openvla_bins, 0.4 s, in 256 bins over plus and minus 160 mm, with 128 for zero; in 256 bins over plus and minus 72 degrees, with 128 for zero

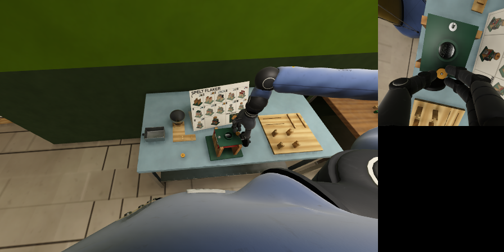R 292 37 813, 1 54 84, -29 -81 52, 17, tips 0 -20 176, 15 18 178, -15 19 178. Base. Camera 885, 0 -54 -84

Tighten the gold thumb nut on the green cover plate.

129 127 128 128 94 74 34 128 127 128 128 129 128 128 129 128 128 128 128
